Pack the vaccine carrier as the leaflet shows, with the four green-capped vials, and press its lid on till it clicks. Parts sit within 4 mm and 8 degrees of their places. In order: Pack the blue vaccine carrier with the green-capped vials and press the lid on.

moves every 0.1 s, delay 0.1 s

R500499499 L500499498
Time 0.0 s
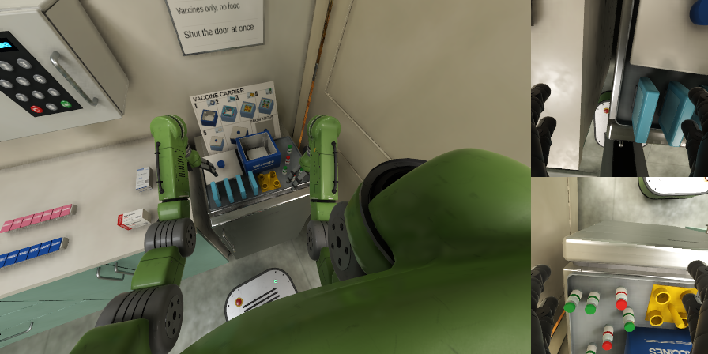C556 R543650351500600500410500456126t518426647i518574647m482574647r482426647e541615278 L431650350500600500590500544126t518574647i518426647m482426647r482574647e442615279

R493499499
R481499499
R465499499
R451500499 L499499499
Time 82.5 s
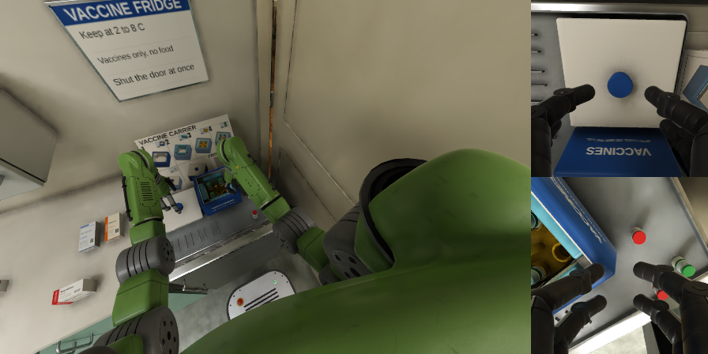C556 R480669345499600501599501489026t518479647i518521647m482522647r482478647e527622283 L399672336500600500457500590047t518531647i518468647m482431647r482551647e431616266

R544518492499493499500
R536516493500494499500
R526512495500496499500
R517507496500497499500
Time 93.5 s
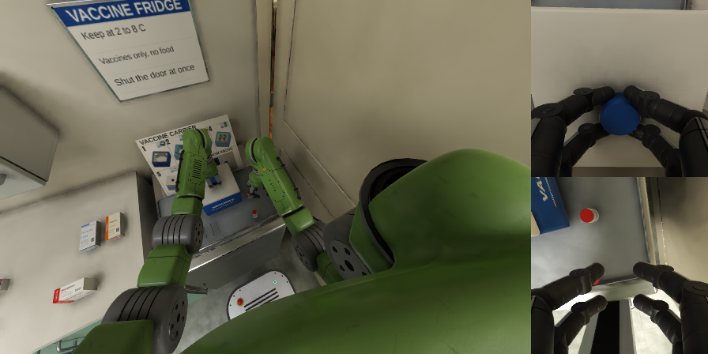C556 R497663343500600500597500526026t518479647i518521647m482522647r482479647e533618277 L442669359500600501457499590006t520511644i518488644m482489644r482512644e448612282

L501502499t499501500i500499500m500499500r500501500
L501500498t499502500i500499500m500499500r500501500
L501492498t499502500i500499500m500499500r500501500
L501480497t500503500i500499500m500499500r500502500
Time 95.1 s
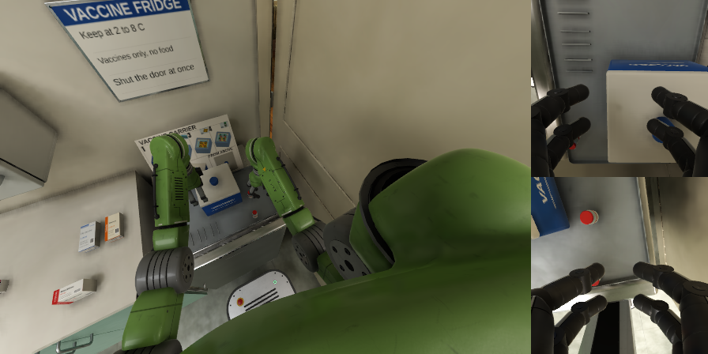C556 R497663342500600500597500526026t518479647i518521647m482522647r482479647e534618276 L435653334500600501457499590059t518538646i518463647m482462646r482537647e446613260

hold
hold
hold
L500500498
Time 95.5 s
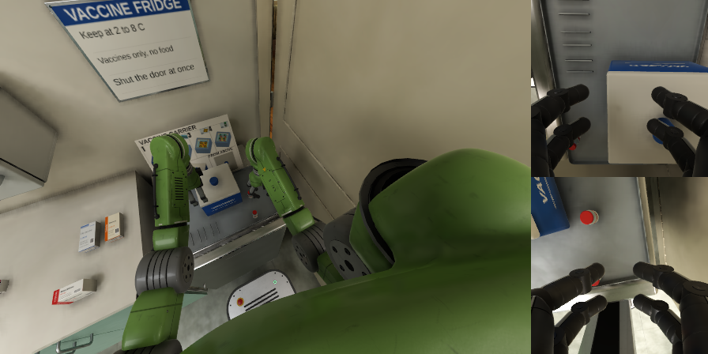C556 R497663342500600500597500526026t518479647i518521647m482522647r482479647e534618276 L435653334500600500457500590059t518538646i518463647m482462646r482537647e446613260

hold
hold
hold
hold
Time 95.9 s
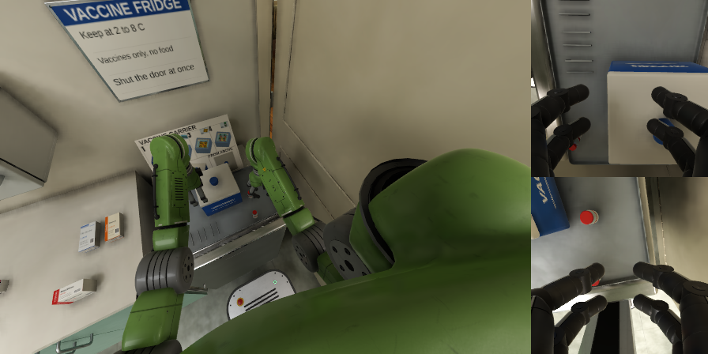C556 R497663342500600500597500526026t518479647i518521647m482522647r482479647e534618276 L435653334500600500457500590059t518538646i518463647m482462646r482537647e446613260

done
